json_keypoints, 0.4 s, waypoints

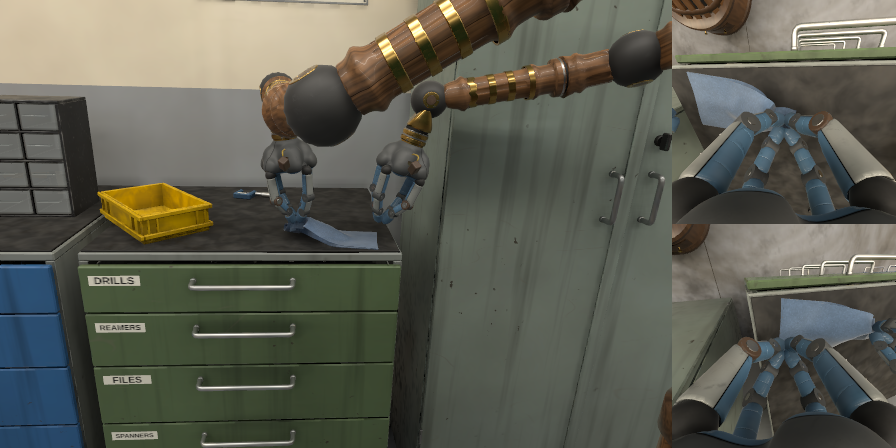R 545 456 1015, 1 31 -95, 73 65 22, 3, tips 0 -11 179, 12 1 181, 0 12 181, -12 1 180. L 552 664 1012, 0 -14 -99, -68 72 -10, 5, tips 0 13 180, 13 2 180, -2 -11 181, -13 -2 180. Camera -518 647 1344, 95 -7 -31, -6 -100 3
{"right": {"points": [543.4, 419.5, 1128.9, 536.2, 448.8, 1012.2, 553.1, 463.7, 1017.2], "thumb": [0.0, -10.7, 179.4], "index": [11.7, 0.8, 180.5], "middle": [-0.1, 12.0, 180.8], "ring": [-11.9, 0.8, 180.1]}, "left": {"points": [552.9, 680.3, 1131.2, 543.9, 672.5, 1011.2, 560.9, 654.5, 1013.7], "thumb": [0.0, 13.3, 179.8], "index": [12.9, 1.6, 179.7], "middle": [-1.7, -11.1, 180.8], "ring": [-13.3, -2.4, 179.8]}}

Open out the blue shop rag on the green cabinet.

{"right": {"points": [537.0, 431.4, 1124.2, 506.9, 440.4, 1000.4, 571.8, 496.0, 1019.6], "thumb": [0.0, -43.5, 178.9], "index": [44.0, 0.3, 179.7], "middle": [-0.9, 44.2, 179.1], "ring": [-43.9, 0.6, 179.6]}, "left": {"points": [552.9, 680.5, 1131.2, 545.5, 670.9, 1011.4, 559.2, 656.5, 1013.4], "thumb": [0.0, 0.0, 172.4], "index": [-4.7, -0.1, 168.7], "middle": [-0.3, 9.0, 168.5], "ring": [4.8, 0.4, 168.7]}}
